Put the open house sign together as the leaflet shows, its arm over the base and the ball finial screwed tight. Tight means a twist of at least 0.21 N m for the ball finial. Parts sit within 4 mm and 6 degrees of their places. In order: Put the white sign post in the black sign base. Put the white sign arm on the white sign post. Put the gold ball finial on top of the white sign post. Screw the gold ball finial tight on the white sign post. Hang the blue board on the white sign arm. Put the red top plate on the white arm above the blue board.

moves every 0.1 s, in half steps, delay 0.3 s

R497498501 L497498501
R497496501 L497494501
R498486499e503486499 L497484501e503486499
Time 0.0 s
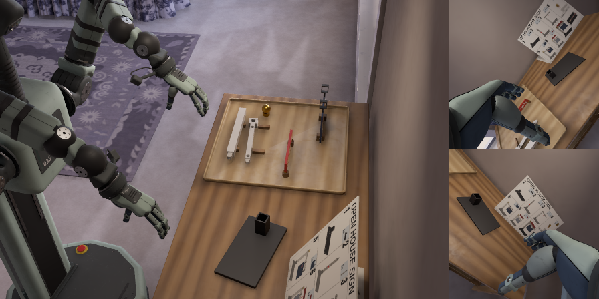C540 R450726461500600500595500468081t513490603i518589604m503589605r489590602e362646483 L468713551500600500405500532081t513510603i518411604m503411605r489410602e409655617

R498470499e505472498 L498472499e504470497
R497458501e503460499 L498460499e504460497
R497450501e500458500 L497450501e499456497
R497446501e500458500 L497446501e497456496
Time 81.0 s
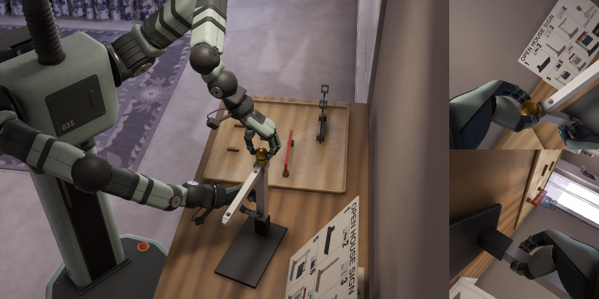C540 R516768507581542460545499589019t513523604i520555606m505555605r491536547e419700478 L517715506499600501407499537026t513480604i520441605m505441605r492466554e490638575

L497498496497610501500t499485496i499508498m500509497r500500498
L497500496499610502500t500484496r500500498
L496500498498608499500r500500498
L496500500498610499500r500499498
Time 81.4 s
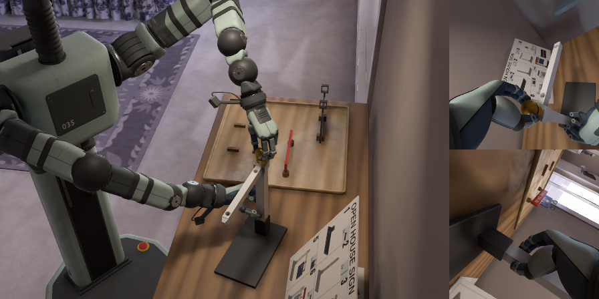C540 R516768508581542459545500589019t513523604i520554606m505555605r491536547e419700478 L517715506499600500449499586026t514480604i520442605m505442605r492466552e495649594

L497500501500610500500
L498502499499610502500
L496502498499608502500
L494500499500606500500t499488497i500505499m500506498r500499499
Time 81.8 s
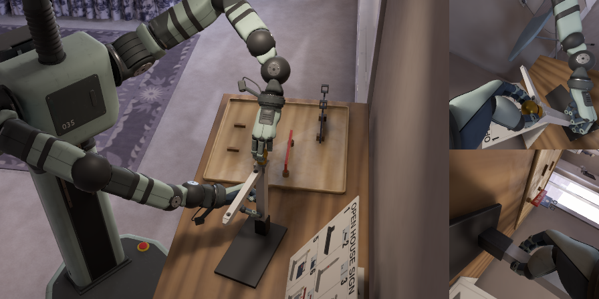C540 R516768508581542459545500589019t513523604i520555606m505555605r491536547e419700478 L517715506499600500537500593025t514480605i519442605m505442605r492466549e497649588

L494500499500588500500t499496499i500502499m500502499r500500499
Rt501515495m500492497 L494500499500560500500t500501500i500499500m500499500r500501500
L496500500500510500500r500501501
L496500500502464501500i500499500m500499500r500500501
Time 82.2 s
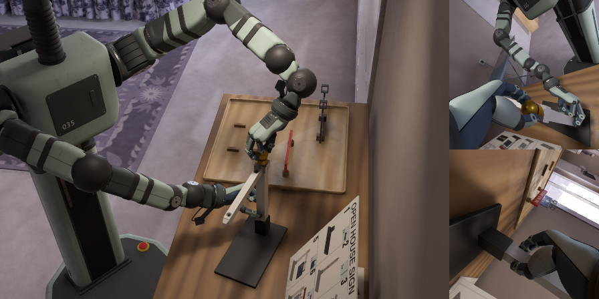C540 R516768507581542459545500589019t513523604i520555606m505555605r491536547e419700478 L517715506499600500593501538025t514480605i519442605m505442605r492465548e494646564

L496500500503426499500t499500500i500499500m500499500
L496498500503402499500t500502500i500497500m500497500e526514605
L495496502500394500500t500505500i500495500m500495500r500500502
L496496503501392498500t500505500r500501504
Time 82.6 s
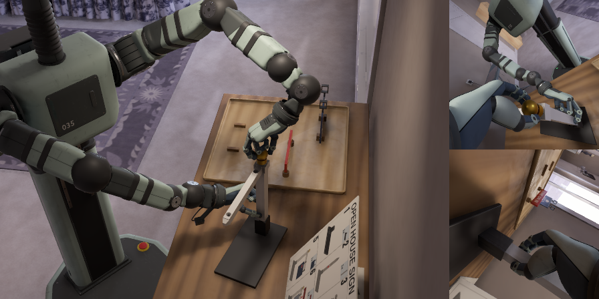C540 R516768507581542460545499589019t513523604i520555606m505555605r491536547e419700478 L517715506498600500597502526029t514482605i520441605m506441605r492466548e494646560

L496496500501392498500t499503500r500501505
L496496498501392498500t499500500r500500505
L497498496500390500500r500500503
L497498496500390500500r500500502
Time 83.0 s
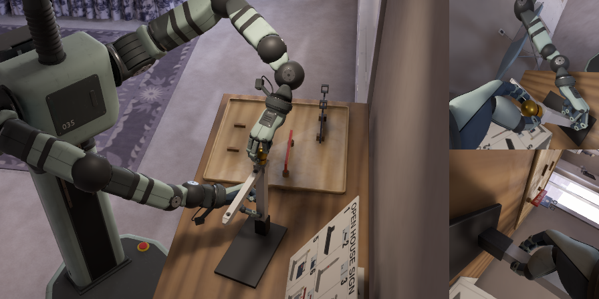C540 R516768508581542459545500589019t513523604i520554606m505554605r491536547e419700478 L517715506499600500552500586037t514486605i520436605m506437605r492466550e498650585

L496498498503392499500
L498498499503392499500e489456444
L499498497501390498500
L497498496501394498500t500498500i500501500m500502500
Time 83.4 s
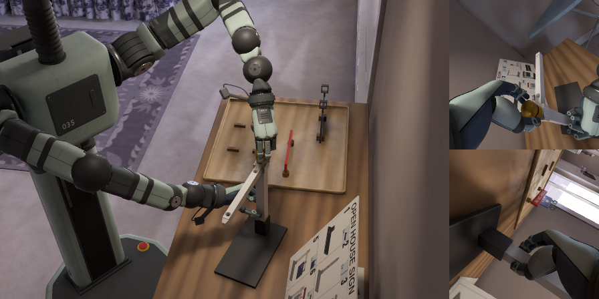C540 R516768508581542460545500589019t513523604i520554606m505555605r491536547e419700478 L517715506499600500473499596038t513486605i520435605m506436605r492466555e496651595

L495498497501412498500t500495500i500505500m500505500
L496498500500436500500t500495500
L497498501500466500500t500495500i500505500m500505500
L497498501500492500500t500495500i500505500m500505500
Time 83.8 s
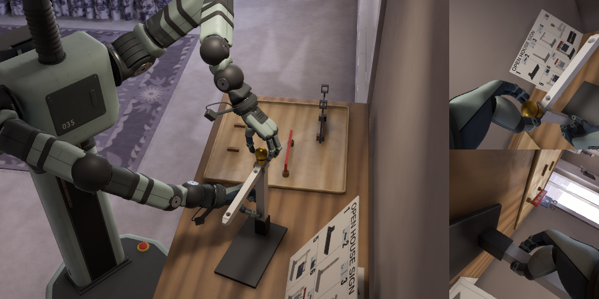C540 R516768508581542460545500589019t513523604i520554606m505555605r491536547e419700478 L517715506499600501417499556038t513486605i520435605m506436605r492466555e492640578

L497498501500520500500t500500499m499500500
L497498501500548500500i500505500
L497500501498576499500t500497499i500501500m500502499
L496500503498596499500t500490498i500502499m500505498r500500499
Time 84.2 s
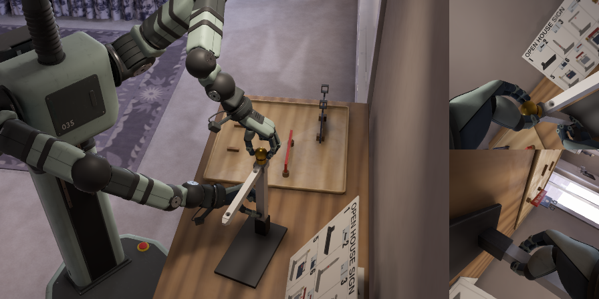C540 R516768508581542460545499589019t513523604i520554606m505555605r491536547e419700478 L517715506499600500402499521028t513481605i520441605m506440606r492466555e489636568

L496498503498608499500t500483497i499504499m500508498r500500498
L498496499497610501500t500481495i499507498m500509497
L499498497497610501500m500510497r500500497
L499498497498610499500t499484496
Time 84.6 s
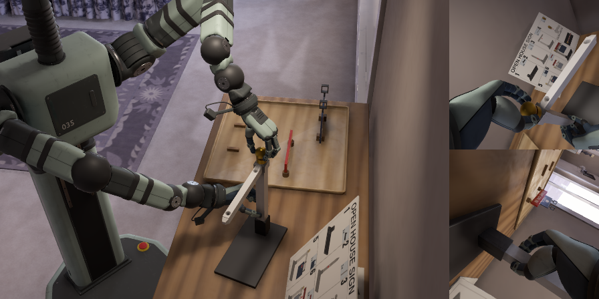C540 R516768508582542460545499590019t513523604i520555606m505555605r491536547e419700478 L517715506499600500419499559027t513482604i520444605m505441605r492466555e493642586

L496498498498610499500i499507498r500500498
L498498499497610501500r500500498
L498498499499610502500
L496500498498610499500r500500498
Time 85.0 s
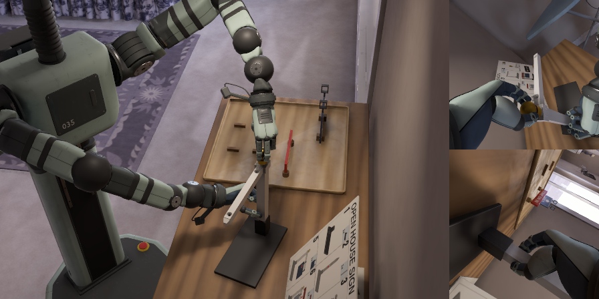C540 R516768507581541459545500589019t513523604i520554606m505555605r491536547e419700478 L517715506499600500486500599024t514478604i520444605m505441605r492466552e496651594

L497500496498610499500
L497500496500606500500t498487497i499504499m500507498
L495498496500588500500t499496499i500501500m500502499
L495498496500560500500t499500500i500499500m500499500r500500501
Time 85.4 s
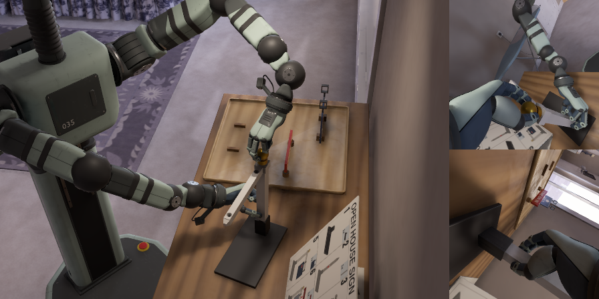C540 R516768507581542459545500589019t513523604i520554606m505555605r491536547e419700478 L517715506499600500570501571023t515479605i520445605m505442605r492466550e496647578

L495500497500514500500t498500500
L495500497502468501500t498500500i500499500m500498500
L496500500502426501500t498500500i500499500m500498500
L496500500500402500500t498502499i500497500m500496500
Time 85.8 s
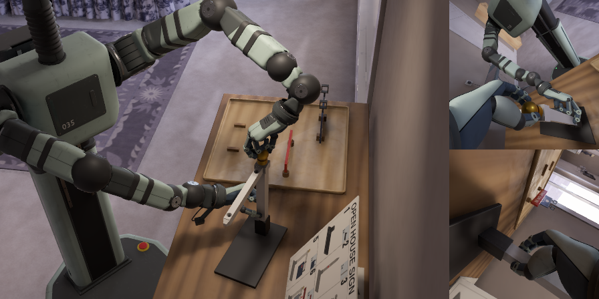C540 R516768507581542460545499589019t513523604i520554606m505555605r491536547e419700478 L517715506499600500599501516025t517480605i520444605m505442605r492466549e493646557

L495498502500394500500t498505499i500493500m500494500r500500502
L495496502503390499500t498505499i499492500m500496500r500500503e512528612
L497496501503392499500t498503500i499495500r500500504
L498498499501392498500i500499500r500500503
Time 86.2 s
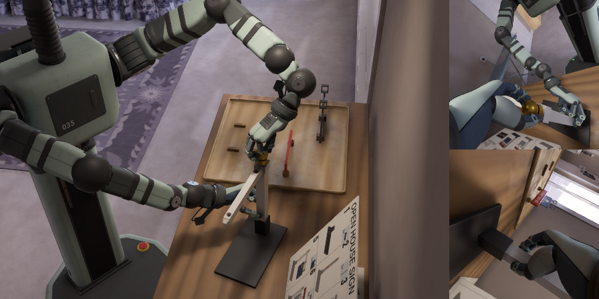C540 R516768507581542460545499589019t513523604i520554606m505555605r491536547e419700478 L517715506499600500581501558030t515483605i520441605m505439605r492466550e496646572

L496498498501392498500t499499500r500500502
L496498498501390498500
L498498499500392500500t500499500r500500501
L497498496500392500500
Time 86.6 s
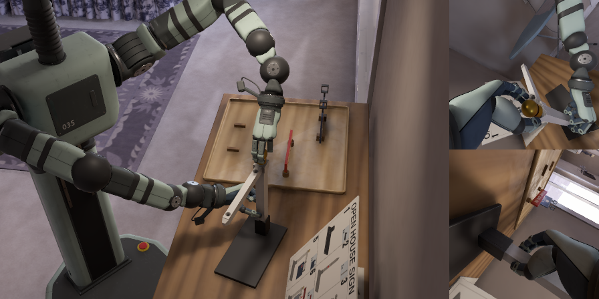C540 R516768508581542460545500589019t513523604i520554606m505555605r491536547e419700478 L517715506499600501514500599040t513487604i520435605m505435605r492466554e497651593

L497496496501390498500e480444411
L496498498501394498500t500499500i500502500m500502500
L496498498501414498500t500496500i500505500m500505500
L498498499501436498500
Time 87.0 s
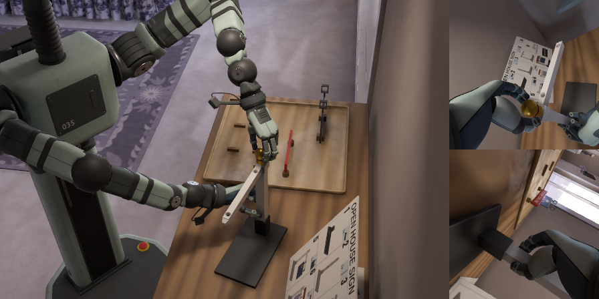C540 R516768508581542459545500589019t513523604i520554606m505555605r491536547e419700478 L517715506498600500438499578038t513486604i520435605m505435605r492467555e494645590

L497498501500464500500t500496500i500505500m500505500
Lt500496500i500505500m500505500
Li500505500m500505500
Lt500501500i500505500m501500500
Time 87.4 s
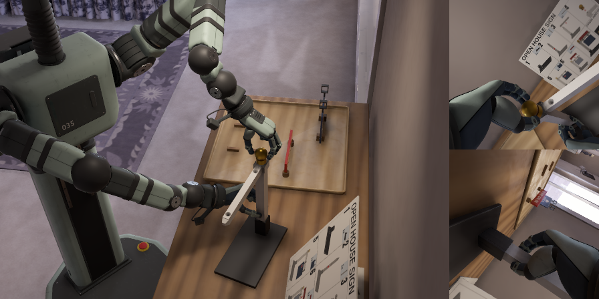C540 R516768508582542460545499590019t513523604i520555606m505555605r491536547e419700478 L517715506499600501403499525032t513483604i520439605m505439605r492466555e488636570

L496500500500504500500t500496499i499501499m500502499
L496500500500522500500t501489498i499503499m500505498r500499498
L497500501500546500500t501484496i499505498m500507497r500500497
L497500501500576500500t500488498i499505499m500506498
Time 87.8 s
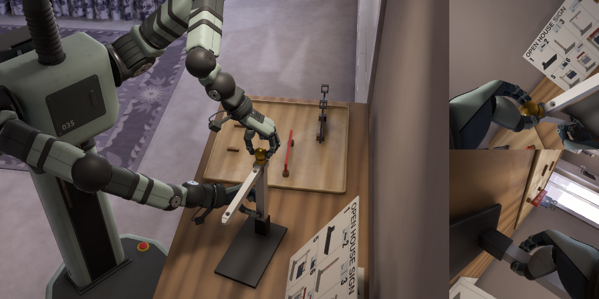C540 R516768508581542459545500589019t513523604i520554606m505555605r491536547e419700478 L517715506499600500402499520027t513482604i520443605m505442606r492466555e488635568

L497500501500598500500t500488498i499506499m500507498r500500498e536558606
L497500501498608499500t500486497i499507499r500500498
L498500499497610501500t500484496i499508498m500508497r500500498
L496500498500610500500r500500498
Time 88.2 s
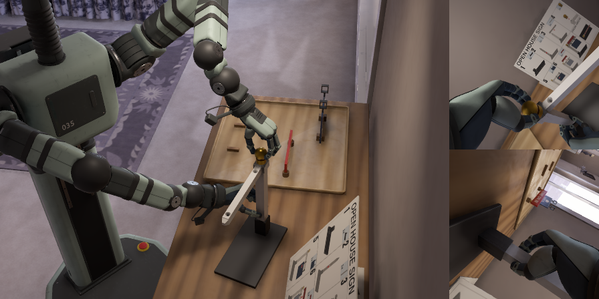C540 R516768508582542460545499589019t513523604i520555606m505555605r491536547e419700478 L517715506499600501414499551025t514480604i520443605m505442605r492466553e491639580

L496500498500610500500r500500498
L498500499498610499500t499484496r500500498
L497502501497610501500
L497502501499610502500
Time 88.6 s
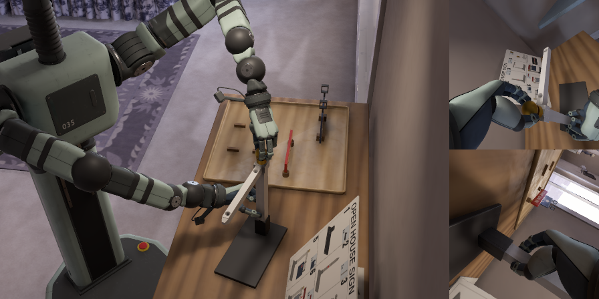C540 R516768508581541459545500589019t513523604i520554606m505555605r491536547e419700478 L517715506499600501477499597024t514480604i520444605m505443605r492466551e496650595

L498502499500610500500r500499499
L496502498500610500500
L494502499500606500500t499488497i500505498m500506498
L496502500500586500500t500496499i500502499m500502499
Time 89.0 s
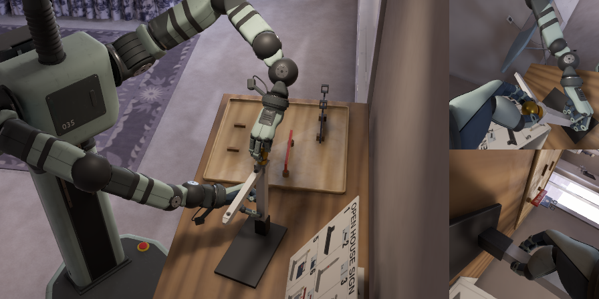C540 R516768508581541459545500589019t513523604i520554606m505555605r491536547e419700478 L517715506499600500555500584024t513480604i520444605m505443605r492466549e497648583

L496500500500560500500t500501500i500499500m500499500r500501501
L494500499502512501500
L494500499502464501500t499501500i500499500m500499500
L496502500501426498500i500499500m500499500
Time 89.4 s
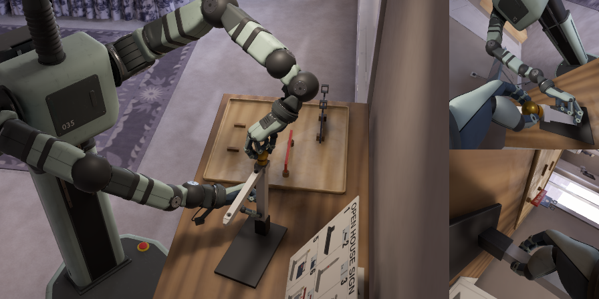C540 R516768507582542460545499589019t513523604i520555606m505555605r491536547e419700478 L517715506499600499597501524025t513481604i520444605m506443605r492465548e493645560

L497500501503402499500t500502500i500497500m500497500
L497498501502392501500t500505500i499493500m500495500r500500502e522526617
L496498500500392500500m500495500r500500504
L496498500501392498500t499502500i500496500r500500505
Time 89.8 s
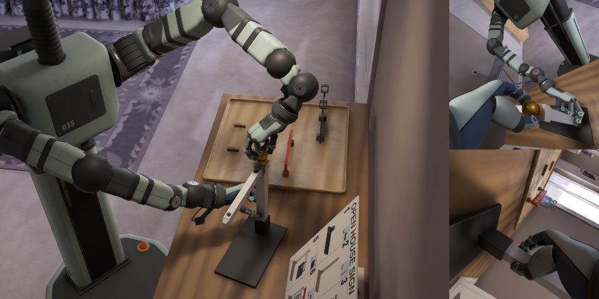C540 R516768507581542460545499589019t513523604i520554606m505555605r491536547e419700478 L517715506500600499591501541029t513483604i520442605m506441605r492466549e495645566

L496496498501392498500r500500504
L499496497500392500500
Rt502515496m499492497 L498498499500390500500t500499500r500500502e495498515
L498498499501390498500r500500501
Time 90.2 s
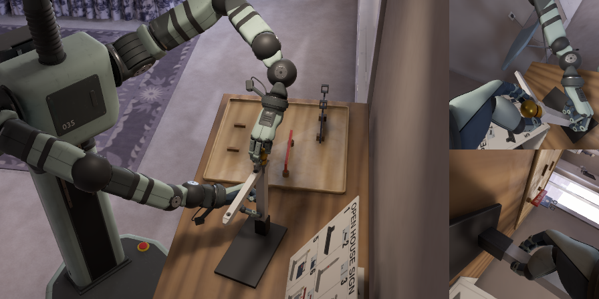C540 R516768508581542459545500589019t513523604i520554606m505555605r491536547e419700478 L517716506499600501533500594039t513487604i519435605m506436605r492466552e497651589

L498498499501390498500
L497498496501392498500
L497498496500394500500t500498500i500501500m500501500
L496498498500412500500t500495500i500505500m500505500
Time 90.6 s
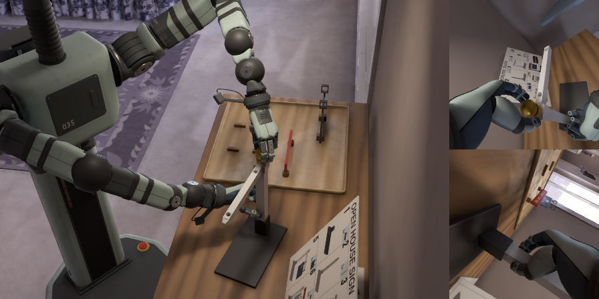C540 R516768508581542459545500589019t513523604i520554606m505554605r491536547e419700478 L517715506499600501455499589038t513486604i520435605m506436605r492466555e496649594

L497498501501436498500
L497498501501466498500t500495500i500505500m500504500
L497500501500492500500t500496500i500504500m500504500
L497500501500520500500t500501500i500504500m500505500
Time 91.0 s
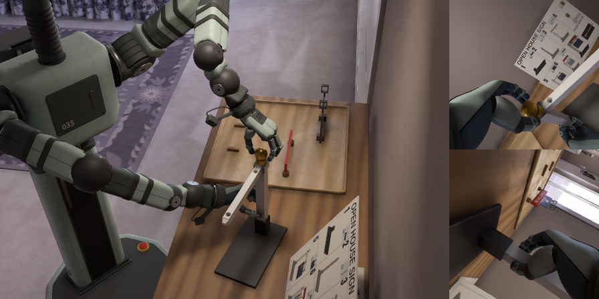C540 R516768507582542460545499590019t513523604i520555606m505555605r491536547e419700478 L517715506499600500406499535035t513485604i520437605m506437605r492466555e490638574

L497498501500546500500t500499500i500500501m499500500
L496500503499576502500t500493498i500502499m500501499
L496498500499598502500t501484496i499504498m500503498r500500498
L496498500498608499500t501482495i499508497m500507497
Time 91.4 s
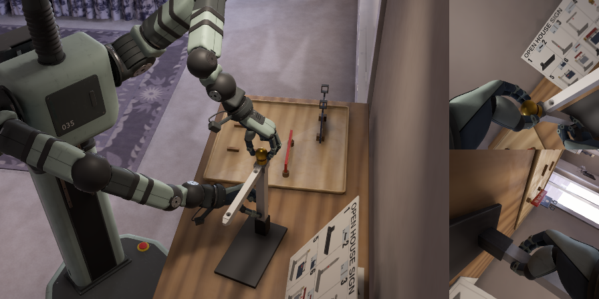C540 R516768508581542460545500589019t513523604i520555606m505555605r491536547e419700478 L517715506499600501404499526028t513482605i520442605m506441605r492466555e489636570

L496496498498610499500t500485496i499508498r500500497
L496494498498610499500i499509498m500508497
L496494498497610501500m500508498r500500498
L496494498497610501500r500500498
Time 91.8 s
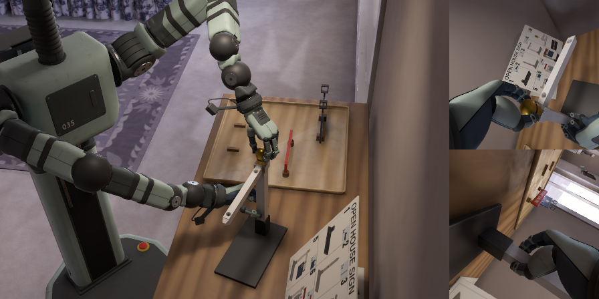C540 R516768508581542459545500589019t513523604i520554606m505555605r491536547e419700478 L517716506499600501432498574025t513479604i520442605m505441605r492466554e494645590

L496494498496610498500i499507498r500500498
L496494498498610499500
L495494497498610499500t499485496r500500498
L495494497498610499500
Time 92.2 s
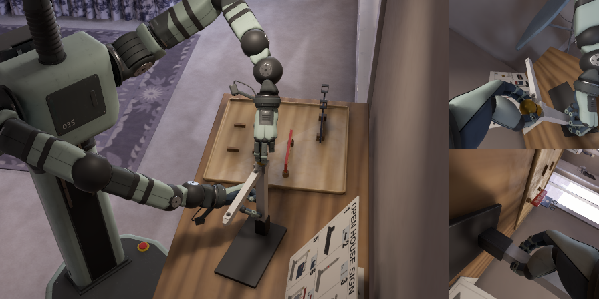C540 R516768508581542459545500589019t513523604i520554606m505554605r491536547e419700478 L517716506499600501517499599024t513479604i520443605m505442605r492466551e497650592

L494494499500606500500t499489497i499505499m500505498
L493494501500588500500t500496499i500502499m500502499r500500501
L493494501500560500500t500500499i500499500m500499500
L495494502502512501500t499500500
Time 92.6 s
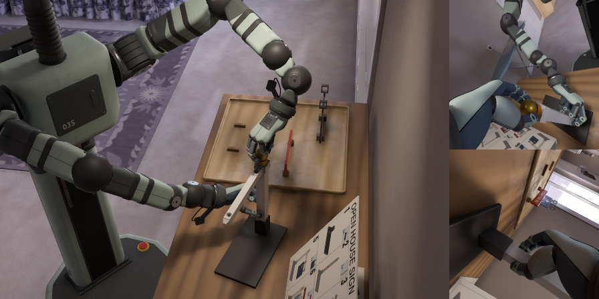C540 R516768507581542459545500589019t513523604i520554606m505554605r491536547e419700478 L518716506500600499583500555024t513479604i520443605m505442605r492466549e496646571

L495496502502464501500t499500500i500499500m500499500
L495498502500424500500i500499500m500499500
L495500502500400500500t500501500i500497500m500497500
L495500502502392501500t501503500i500496500m500496500
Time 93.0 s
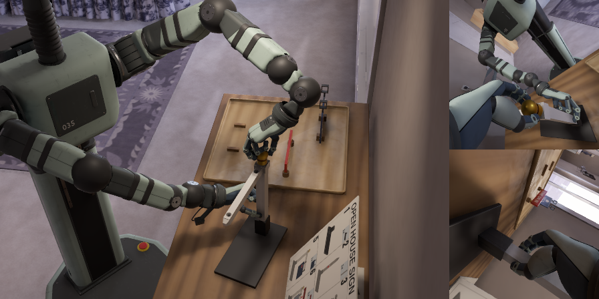C540 R516768507581542460545499589019t513523604i520555606m505555605r491536547e419700478 L517715506499600500599501516028t514482604i520441605m505441605r492466550e493646557

L496498500502392501500t501504500e511528607
L496498500501392498500t500502500i500499500
L497498501501392498500i500499500m500498500r500500502
L496496498500392500500t499501500r500500504
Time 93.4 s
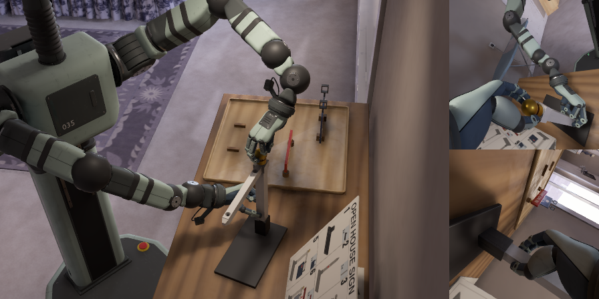C540 R516768508581542459545500589019t513523604i520554606m505554605r491536547e419700478 L517716506499600500575501566031t513482604i520439605m505439605r492466550e496647579

L496498498500392500500r500500504
L498498499503390499500r500500503e492474479
L499496497501390498500r500500502
L499498497501392498500
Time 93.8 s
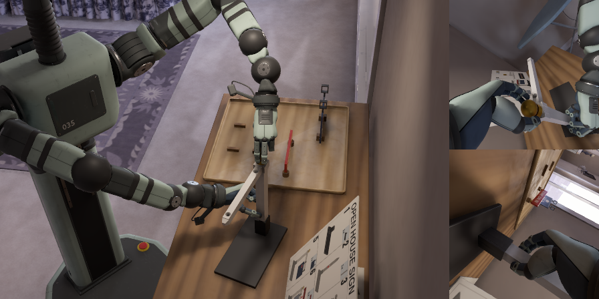C540 R516768508581542459545500589019t513523604i520554606m505555605r491536547e419700478 L517716506499600500494500600037t513485604i520436605m505436605r492466552e496651595

Rt501515496m500492498 L498498499500394500500t500498500i500501500m500502500
L496498498500412500500t500495500i500504500m500505500
L496498498501436498500
L497498501500466500500t500496500i500504500m500505500
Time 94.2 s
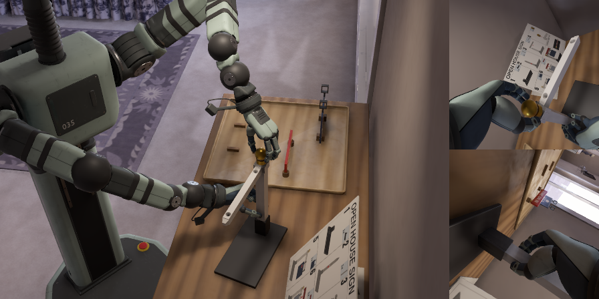C540 R516768508581542459545500589019t513523604i520554606m505555605r491536547e419700478 L517715506499600501423499564038t513486604i520436605m505435605r492466555e493642585

L497498501498488499500t500496500i500504500m500505500
Lt500501500i500504500m500501500
Li499504500
L496498498502504501500t500497499i499500500m500502499
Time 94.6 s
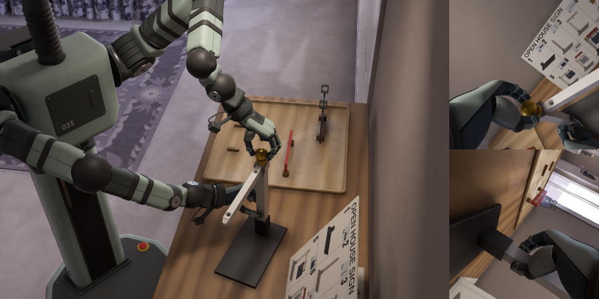C540 R516768507582542460545499590019t513523604i520555606m505555606r491536547e419700478 L517715506499600500402499521030t513482604i520440605m505440605r492466555e488635568

L496498498502522501500t501489498i499502499m500505498r500500498
L497500501500546500500t501488498
L496500503498576499500t500488498i500504499m500506498r500500497e534540593
L496498503498598499500i500505499
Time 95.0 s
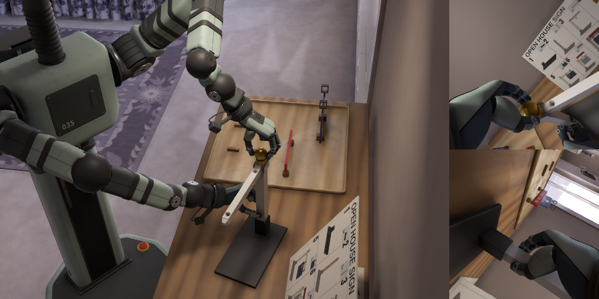C540 R516768508581541460545500589019t513523604i520554606m505554606r491536547e419700478 L517715506499600500402499520029t513483604i520443605m505441605r492466555e488635568

L497498501498608499500t499488497m500507498r500500498
L498498499498610499500t499487497i499506499m500508498r500500498
L497498496498610499500t499485496i499507498r500500498
L496498498498610499500t499484496m500509497r500500498
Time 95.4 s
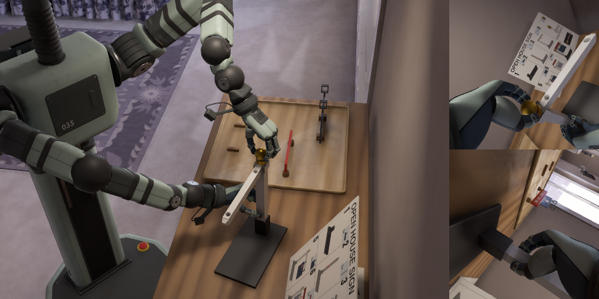C540 R516768508581541460545500589019t513523604i520554606m505555606r491536547e419700478 L517715506499600500426499567026t514480604i520442605m505442605r492466553e493642586

L497498501498610499500r500500498
L497498501498610499500r500500498
L496498498498610499500
L496500500498610499500
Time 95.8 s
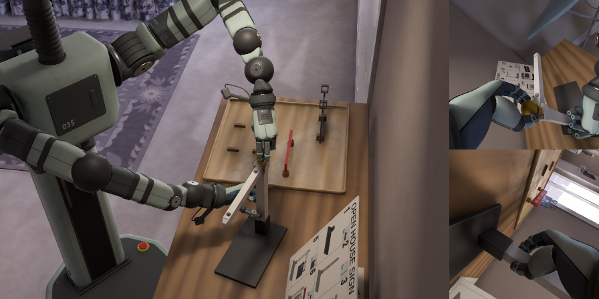C540 R516768508581541459545500589019t513523604i520554606m505554606r491536547e419700478 L517715506499600500487500599025t514480604i520442605m505442605r492466551e496651594

L496500500498608499500r500499499
L496500500500606500500t499488497i499505499m500507498
L494500499500586500500t500496499i500502500m500502499
L494500499500558500500t500501500i500499500m500499500r500501501
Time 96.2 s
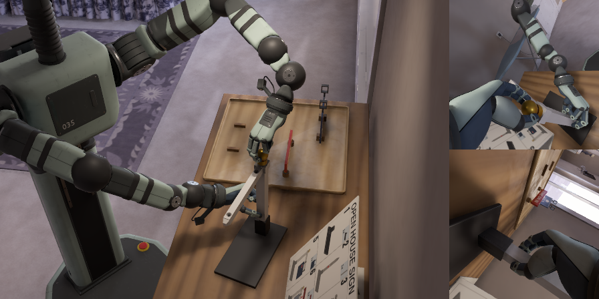C540 R516768508581542460545500589019t513523604i520554606m505554606r491536547e419700478 L517715506500600499571501570025t514480604i520443605m505442605r492466548e496647578

L495500502500512500500
L495500502502466501500t499500500i500499500m500499500
L495500502502426501500t499500500i500499500m500498500
L497498501500402500500t500502500i500497500m500497500e525514607
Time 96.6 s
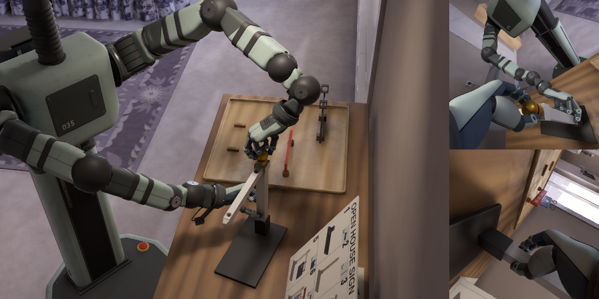C540 R516768508582542460545499589019t513523604i520554606m505554606r491536547e419700478 L517715506499600499599501515027t515481604i520442605m505442605r492466548e493646557

L496496500500392500500t500504500i500496500m500496500
L495496502503392499500t500504500
L496498500503392499500t500502500m500497500r500500502
L496498498500390500500i500499500r500500504e499526572
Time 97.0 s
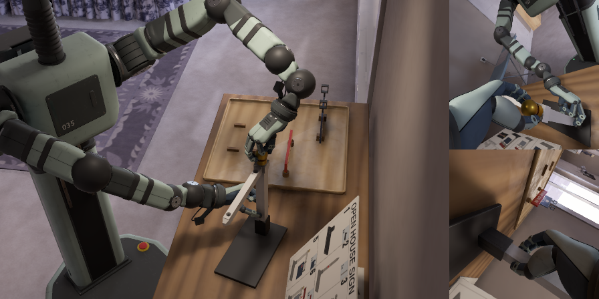C540 R516768508581542460545500589019t513523604i520554606m505554606r491536547e419700478 L517716506499600499581501558031t513483604i520440605m505439605r492467549e496647572

L496498498500392500500i500499500r500500504
L498498499500392500500t499500500r500500504
L498496499501390498500r500500503
L498498499503390499500i500499500
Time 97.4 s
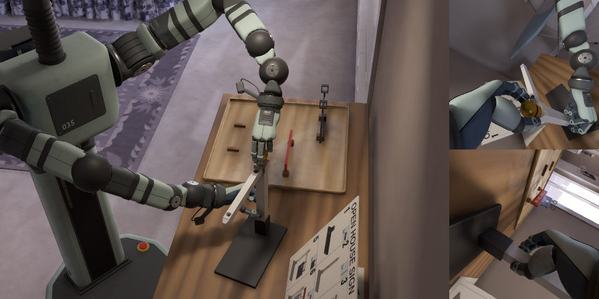C540 R516768508582541460545500589019t513523604i520554606m505555606r491536547e419700478 L517716506499600500513500599037t513486604i520437605m505436605r492467550e497652593

Rt500515496m499491496 L496498498502392501500e483444410
L497498496500394500500t500498500i500501500m500502500
L496498498501412498500t500495500i500504501m500505500
L496498498501436498500m500505500
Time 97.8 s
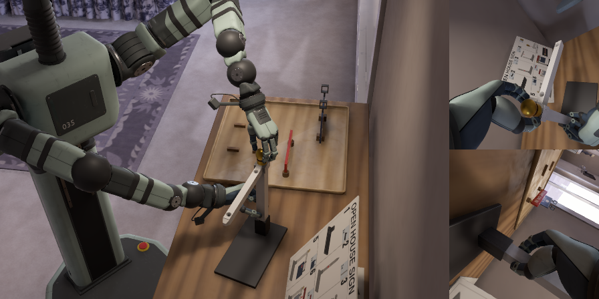C540 R516768508581541459545500589019t513523604i520554606m505554606r491536547e419700478 L517716506499600501438499578038t512486604i520436605m505435605r492467555e494646590

L497498501500466500500t500495500i500505500m500505500
L497498501500492500500t500496500i500506500m500505500
L497498501500520500500t500496500i500506500m500501500
L496498500500548500500t500499500i499501500m500501500
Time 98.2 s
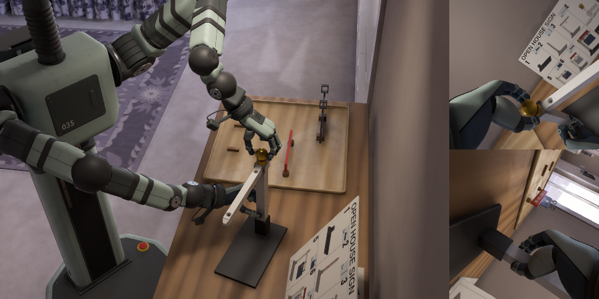C540 R516768508582542460545499590019t512523604i520555606m504554606r491536547e419700478 L517715506499600500403499525032t513483604i520438606m505439605r492467555e489637570

L497498501500576500500t500492499i499503499m500504499e530540591
L497498501498596499500t500486496i499505498m500508497r500500498
L497498501497606501500t500482495i499508498m500509497
L497498501498610499500i499508498r500500497
